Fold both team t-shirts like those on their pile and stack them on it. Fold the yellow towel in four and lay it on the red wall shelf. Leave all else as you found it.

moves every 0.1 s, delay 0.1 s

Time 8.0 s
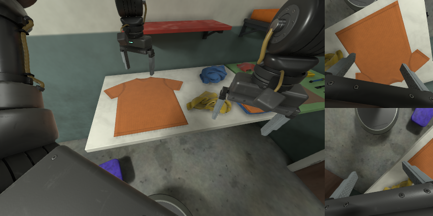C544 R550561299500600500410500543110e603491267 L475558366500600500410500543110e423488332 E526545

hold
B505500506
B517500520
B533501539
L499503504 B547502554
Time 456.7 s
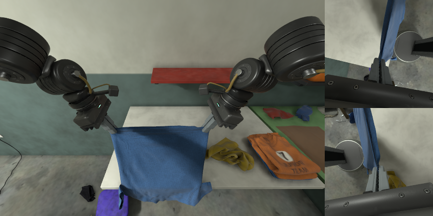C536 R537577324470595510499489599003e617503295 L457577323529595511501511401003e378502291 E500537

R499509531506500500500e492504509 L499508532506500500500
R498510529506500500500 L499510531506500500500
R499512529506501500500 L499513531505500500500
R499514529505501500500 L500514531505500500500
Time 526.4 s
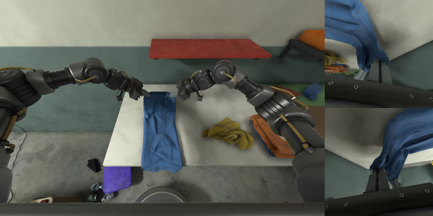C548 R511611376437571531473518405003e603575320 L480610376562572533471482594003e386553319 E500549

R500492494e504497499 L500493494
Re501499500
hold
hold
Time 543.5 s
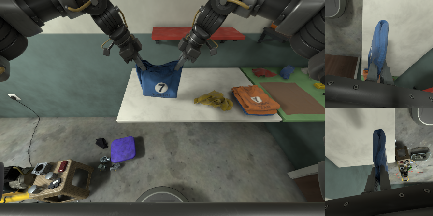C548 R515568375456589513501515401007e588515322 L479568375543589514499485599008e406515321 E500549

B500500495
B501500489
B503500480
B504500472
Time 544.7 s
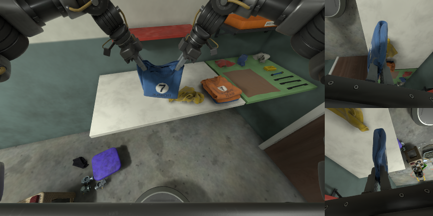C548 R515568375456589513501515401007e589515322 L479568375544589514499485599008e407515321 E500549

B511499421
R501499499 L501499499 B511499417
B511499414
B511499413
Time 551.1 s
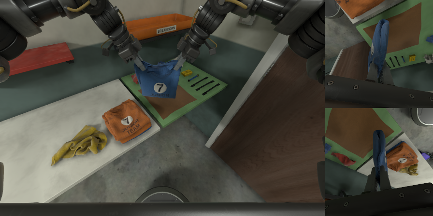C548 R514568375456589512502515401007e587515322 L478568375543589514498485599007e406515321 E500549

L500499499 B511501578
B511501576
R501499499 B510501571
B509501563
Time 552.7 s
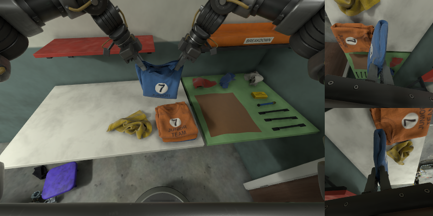C548 R515568375456589513502515401007e588515322 L479568375543589514499485599007e406515321 E500549

hold
hold
hold
hold
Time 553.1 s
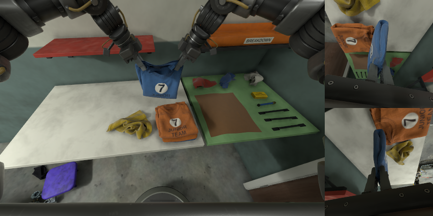C548 R515568375456589512502515401007e588515322 L479568375544589514499485599007e406515321 E500549

hold
hold
hold
R501500499 L501500499
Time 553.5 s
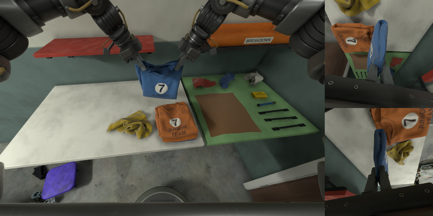C548 R515568375456589512502515401007e588515322 L479568375544589514499485599007e406515321 E500549

R503499495 L503499494
R507498490500498500500 L507499488500498500500
R510498484499497500500e516496493 L511498479499497500500
R512499479499496500500e519493491 L514498473499496500500e495492495
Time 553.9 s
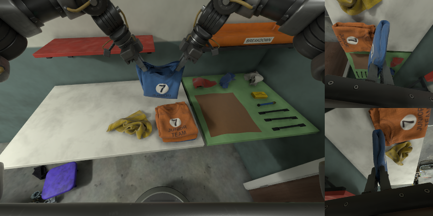C548 R516568373456589512503515401007e590515321 L481568372543589515497485599007e406515321 E500549

R513500477498496500500e520494490 L515499470498496500500e495491494
R514500476498496500500 L514500468498496500500
R514500477499496500500 L514501469498496500500
R514501477499496500500 L513500471498496500500
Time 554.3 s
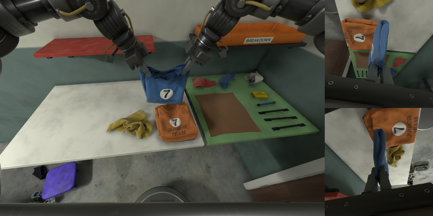C548 R521568364456589508507513401007e598513318 L486568360542589515492487599007e404513319 E500549

R514502476498496500500 L513501472498496500500
R514501475498495500500 L512501471498496500500
R513501473498495500500 L511501470498496500500
R512502472498496499500 L510499469
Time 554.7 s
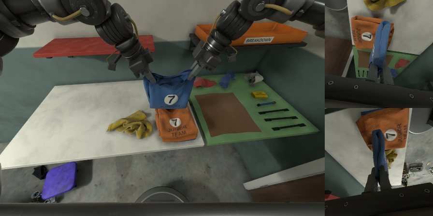C548 R527568355455589504513511401007e606514314 L491568349541590515487489599007e404513319 E500549

R512503471498498499500 L510500470498498499500
R512503471498499500500 L512501470e505494499
R512503470498500500500 L513502470498500500500
R512502470498500500500 L514502469498500500500
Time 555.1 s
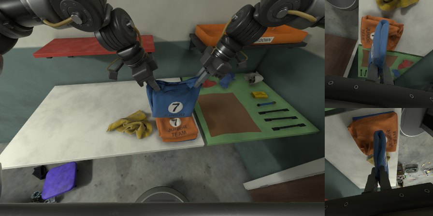C548 R531570343456590501515509402007e614516310 L496569338542590515484491598007e406512319 E500549

R512502470498499500500 L513503470498500500500
R511503471497499500500e516501487 L511504471498500499500
R510505470497499499500 L510505471497500500500
R509507469497500499500 L510507471497500499500
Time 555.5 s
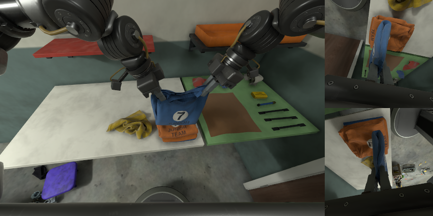C548 R536571332456590499515506401007e621517306 L500570326542590513485493599007e409510320 E500549

R507510473497500499500 L509510475497500500500
R504513480496500500500 L508514481497500499500
R501515489497499500500 L504515489497500500500
R500516494497499500500 L501516494497500499500
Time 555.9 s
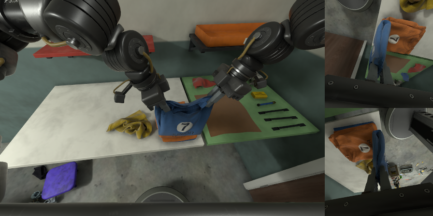C548 R538575323456590496515503401007e626519303 L504574317543590509485497599007e413511322 E500549

R500514498 L499513497
R500510498 L499510498
R500505498 L500505499499500500500
hold
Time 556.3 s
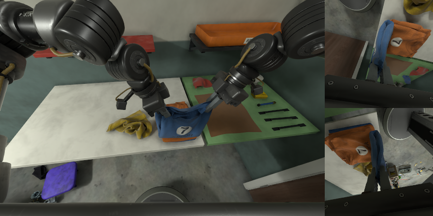C548 R538580321456590494515501401007e627523303 L504579316543590507485499599007e414515323 E500549

hold
hold
R500500500
hold
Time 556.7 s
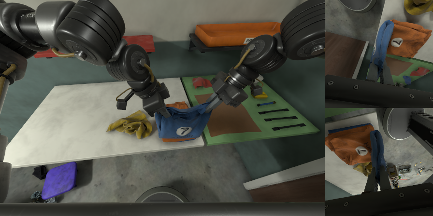C548 R538580321456590494515501401007e627523303 L504579316543590506485500599007e414516323 E500549

L500500500
R501502500499500499500 L501502500
R502504500 L501505500499500500500
R503507502498500500500 L501508502498500500500
R503509504497500500500 L501510505
R502509509497499500500 L500509510497499499500
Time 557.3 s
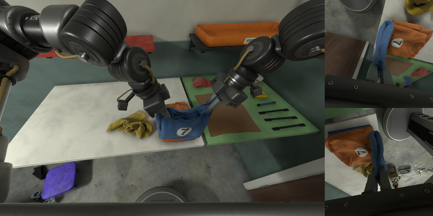C548 R539581322457590493515499401007e627524304 L504581316543590505485501599007e414517324 E500549

R499507514497499499500 L498507514497499499500
R497505518497500499500 L496504518496500499500
R495504521497500499500 L496503520497500500500
R496503522497500500500 L497503521497500500500
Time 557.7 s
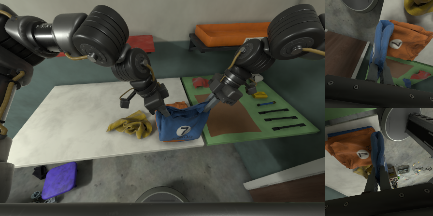C548 R539584326458590489515495401007e624526306 L504584321544590502485505599007e412522325 E500549

R497503523497500500500e486497510 L498504521498500500500e496504501
R497505523497500499500 L497505523497500499500e495505500
R496507525497500499500 L496506524497499499500
R496509525497500499500 L495508524496499499500
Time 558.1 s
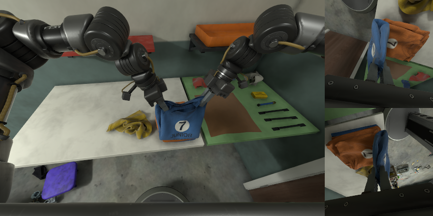C548 R537586335458589485515491402007e618525311 L503586330544590498486509599007e411524325 E500549

R496511524497500500500 L496509524496499499500
R497512523496500500500 L498511523496500500500
R498512523496500499500e478499513 L498512523496500500500
R497512523496500499500e476492511 L497514522496500500500
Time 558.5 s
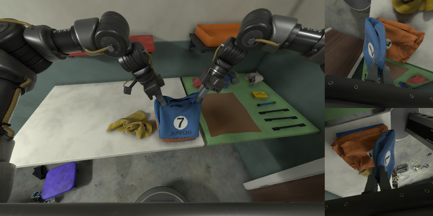C548 R536590345458589481515486402007e612527316 L501589339545589494485514598007e411528326 E500549

R497512522496500499500 L497515522496499499500
R497514521496500499500 L497517520496500499500
R498516519496500499500 L498517520496500499500
R498519517496500499500 L499519519496500499500
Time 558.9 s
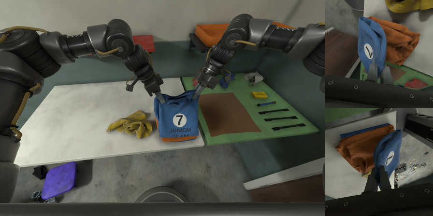C548 R535595354460588475515480403007e602525321 L500595347545588489485520597007e413532328 E500549

R497521516496500499500 L498519518496499499500
R496521515496500499500 L497520515496499499500
R496521514496500499500 L496522514495500500500
R497520513496500500500 L497522512495500500500
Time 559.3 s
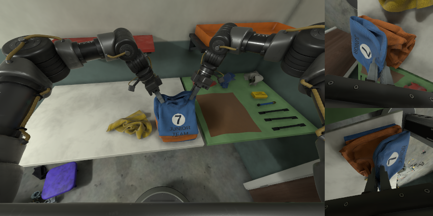C548 R534603360461587470515474405007e592529325 L499602354547587484485526596007e416537329 E500549

R499521511495500500500 L498521511495500499500
R500521510495500499500 L499521510496500499500
R499522508495500499500 L498521510496500499500
R498523507496500499500 L498522508495500500500
